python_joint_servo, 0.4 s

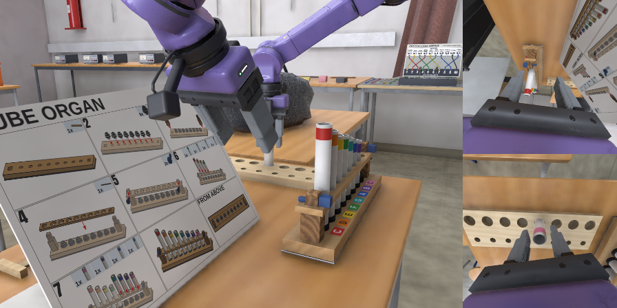R joints 93 33 50 67 92 67 82, 593 -282 83, -1 0 -100, -96 -28 1, 42. L joints 111 76 53 126 -47 -62 -45, 380 180 216, -7 -57 -82, 99 -11 0, 62. Torso joints 813. Base. Camera 117 603 330, 54 -80 -27, -83 -55 -2
right.servo_j([1.629, 0.579, 0.880, 1.167, 1.599, 1.175, 1.431])
right.gripper.move(0.042)
left.servo_j([1.933, 1.328, 0.924, 2.200, -0.826, -1.079, -0.793])
left.gripper.move(0.062)
torso.move(0.813)
base.move(0.000, 0.000, 0.000)

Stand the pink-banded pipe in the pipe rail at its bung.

right.servo_j([1.622, 0.576, 0.881, 1.160, 1.601, 1.173, 1.429])
right.gripper.move(0.000)
left.servo_j([1.933, 1.327, 0.924, 2.200, -0.825, -1.079, -0.793])
